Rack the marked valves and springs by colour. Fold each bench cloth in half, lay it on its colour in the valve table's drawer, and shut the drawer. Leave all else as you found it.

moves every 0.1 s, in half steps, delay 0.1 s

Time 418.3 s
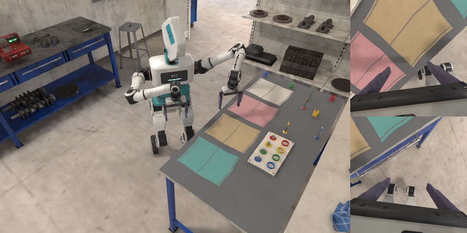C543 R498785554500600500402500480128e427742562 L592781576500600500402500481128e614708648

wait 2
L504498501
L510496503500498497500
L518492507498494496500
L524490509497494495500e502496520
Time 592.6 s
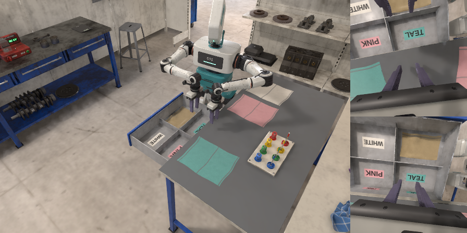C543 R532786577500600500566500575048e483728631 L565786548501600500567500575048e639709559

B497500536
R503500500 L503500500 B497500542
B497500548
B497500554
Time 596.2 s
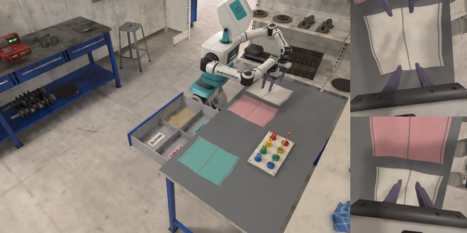C543 R676786633500600500429500570048e618728587 L707786664500600500429500571048e700710738

R500528500 L499528502
R500534500 L500534500
R500538500 L500536500
R500536500 L499534502
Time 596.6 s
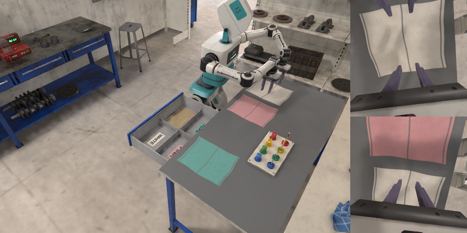C543 R676793633500600500429500570048e617732587 L707793664500600500429500571048e701713737

R500528500 L497528503
R499520502 L500520503
R500510500
L500502500
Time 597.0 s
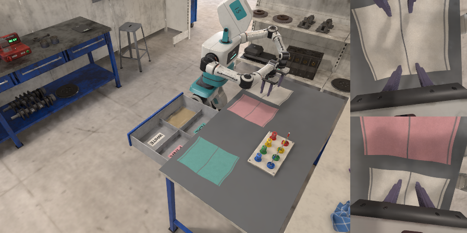C543 R676799634500600500429500570048e617734587 L707798665500600500429500571048e702715737

R500500500
hold
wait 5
R500504500 L502504501
R500510500 L502510501
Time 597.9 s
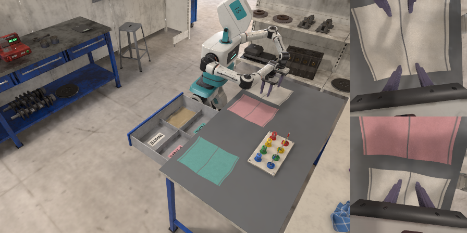C543 R676799634500600500429500570048e617734587 L707798665500600500429500571048e702715738

R500514500 L500514500
R500514500 L498514499
R500514500 L497512500
R500512500 L499512502
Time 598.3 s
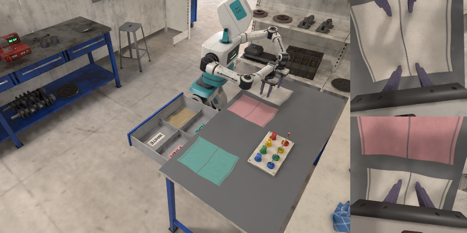C543 R676801634500600500429500570048e617735587 L707801665500600500429500571048e702716737

R500508500
hold
hold
R500506500500500500494 L500504500500500500494
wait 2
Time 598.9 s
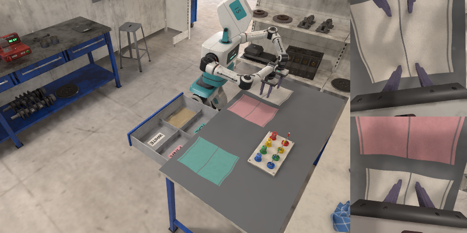C543 R676802634500600500429500570048e617736587 L706802665501600500429500571048e702717737

hold
hold
hold
R500506500500500500493 L500504500500500500493
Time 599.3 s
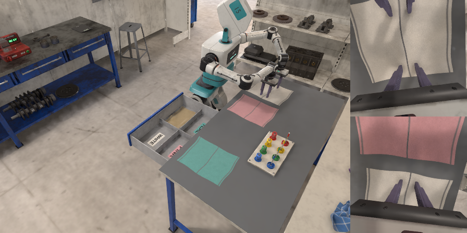C543 R676802634500600500429500570042e617736587 L706802665501600500429500571042e702717737

hold
hold
hold
R501506498500500500494 L500504500499500502494
hold
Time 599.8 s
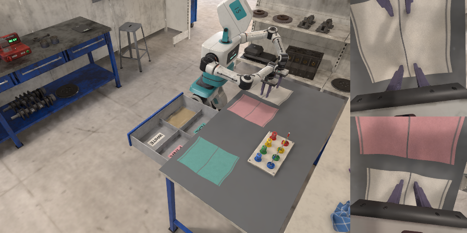C543 R676802634500600500429500570030e617736587 L706802665501600500429500571030e702717737

hold
hold
R501506498500500500493 L502504501500500500494
hold
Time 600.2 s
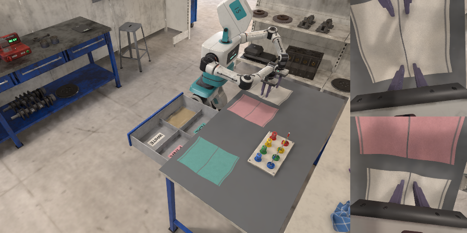C543 R676802634500600500429500570024e617736587 L706802665500600500429500571024e702717738

hold
hold
R500506500500502500494 L501504498500500500493
hold
R498506499500500500500
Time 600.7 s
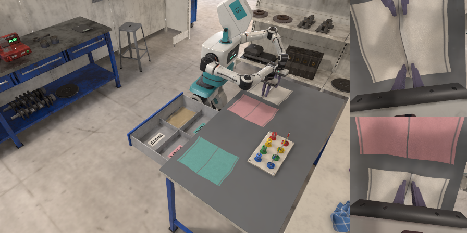C543 R676802634500600500429500571018e617736587 L706802665500600500429500571018e702717738

hold
R501506498500500500493 L500504500500500500494
hold
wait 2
R501506498500500500496 L502504501502500501496
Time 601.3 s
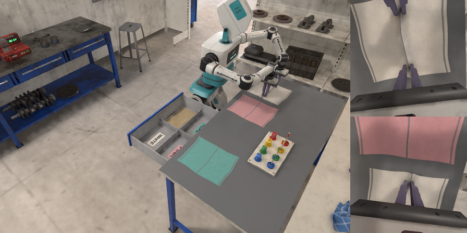C543 R676802634500600500429500570012e617736587 L706802665501600500429501571012e702717738

hold
L500504500500500500497
hold
L500504500500500500506
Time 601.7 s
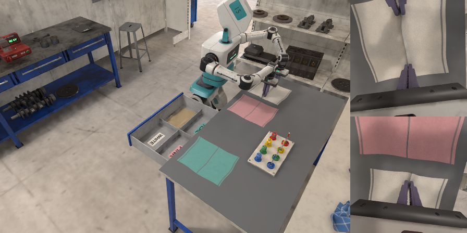C543 R676802634500600500429500570006e617736587 L706802665501600500429501571002e702717737

R500506497500500500495 L500504500502500501495e500494497
hold
hold
hold
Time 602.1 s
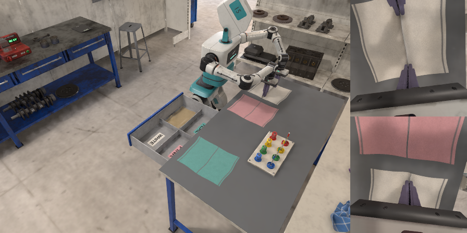C543 R676802634500600501429500570002e617736587 L706802665500600500429500571002e702716737

L499504502500500500500
hold
hold
R501498498 L502496501
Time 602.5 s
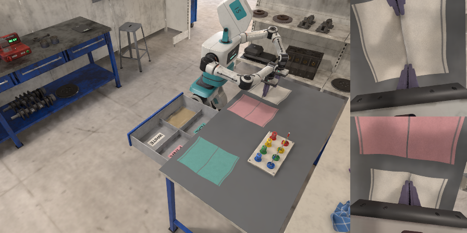C543 R676802634500600501429500570002e617736587 L706802665501600500429501571002e702716737

R500490497 L502486501
R500476497 L500472500
R498464499 L498462499
R498454499 L500456500
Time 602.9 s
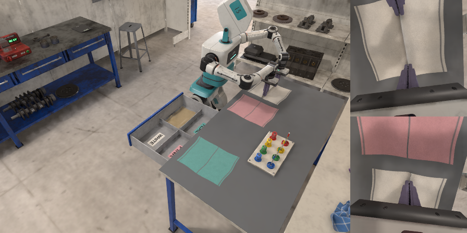C543 R676800633500600500429500570002e617734586 L706799665500600500429500571002e701715738

R500450497 L502454501
R498450499 L500452500
R500450500 L500450500e494474501
R499450502 L501450498
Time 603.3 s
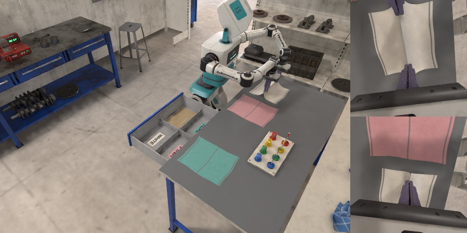C543 R676787633501600501429500570002e617728586 L706787665500600500429500571002e700710739

R498450499 L498450499
R492452494499498502500 L490450497500498500500
R485454487499494502500e489468488 L481452492500494500500
R475458480500490500500e479460478 L466460490502490501500
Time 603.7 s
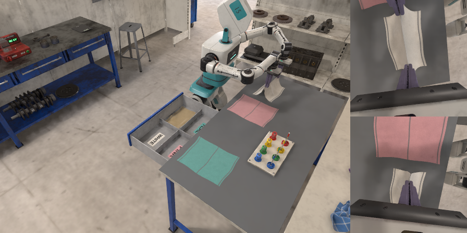C543 R675778633500600500429500570002e617723586 L706777664500600499429501570002e700706739

R468466473500488500500e470472467 L455466486500488500500
R463474469500486500500e467484465 L446474484500486500500
R460478467499484502500e466480466 L443478484500484500500
R459480468500484503500e463470469 L442482485502486501500
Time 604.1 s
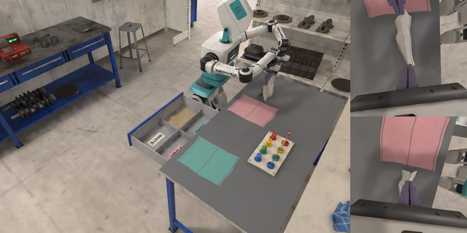C543 R668769626501600500421501562002e609716578 L695769661501600500422501562002e698700735

R463478469500484503500e463474472 L443480484502486501500
R463480469499486502500 L446482484500486500500
R466482469500486500500 L449482486500486500500
R471486473500488500500e468486479 L455484489500488503500
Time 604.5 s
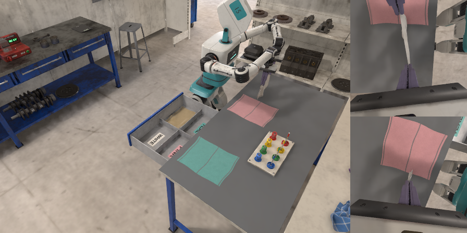C543 R660765620501600500416500554002e603712573 L684765657501600500416501554002e697697731

R475490480499490502500e470472486 L465488489502490501500
R483494486499494502500 L475492492500492500500
R488496490499496502500 L483494496500494500500e492486491
L493498496
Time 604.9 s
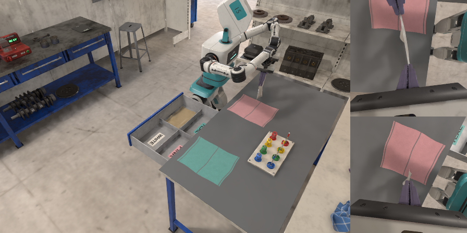C543 R655763616501600500412500547002e596709569 L675762655500600500412501547002e695693727

L498500499
hold
hold
hold
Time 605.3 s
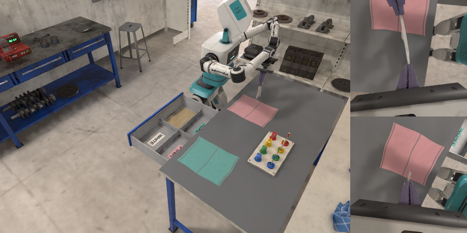C543 R654763615500600500411500546002e596709569 L674762654500600500411500546002e695693727

hold
hold
hold
hold
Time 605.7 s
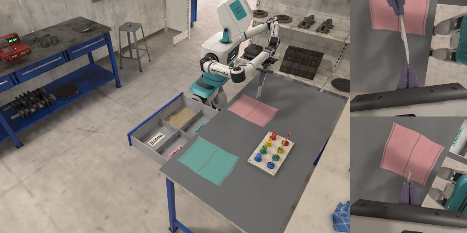C543 R654763615500600500411500546002e596709569 L674762654500600500411500546002e695693727

B498500500
B493500497
B484500492
R497498500 B475500487
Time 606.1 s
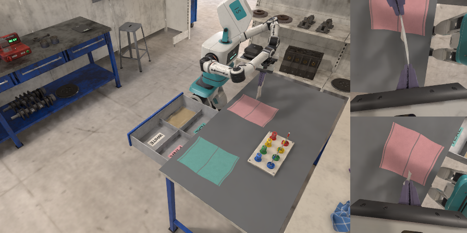C543 R652763616500600500412500547002e592709571 L672762655500600500412500547002e693693727

B466501483
B458501480
B451501477
B446501474
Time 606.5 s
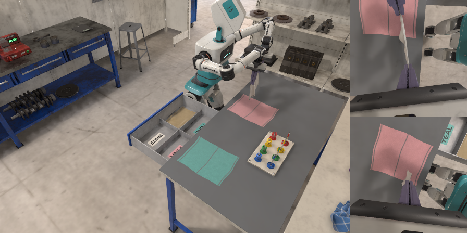C543 R638763621500600500414500551002e578709578 L660762659500600500414500551002e684693730

B441501471
R498500499 B437502469
B434502467
B432502466
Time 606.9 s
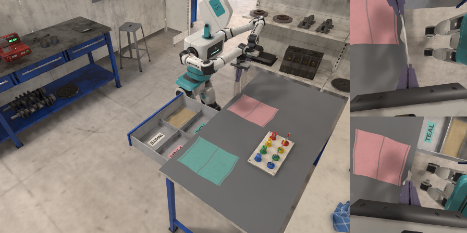C543 R611763632500600500419500558002e547709594 L636762668500600500419500558002e667693736

L500500500 B432502466
B432502467
B434502468
B437502469
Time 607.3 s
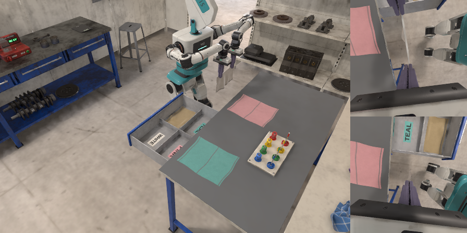C543 R578763650500600500426500567002e506709623 L607762682500600500426500567002e643693748

B442502471
B447502473
B452501476
B459501480
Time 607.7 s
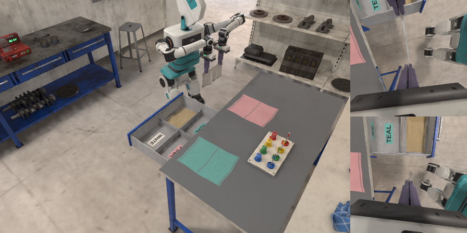C543 R557762664501600500431500573002e487709639 L588762694500600500432500573002e632693755

B467500484
L504502501 B476500488
B484500492
R501500498
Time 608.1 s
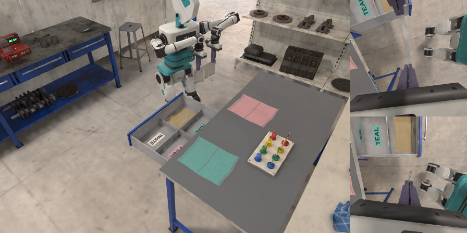C543 R542762675501600500436501576002e471709655 L576762704500600499436501577002e623693763

B499500496
B501500491
L500500500 B501500482
B501500474
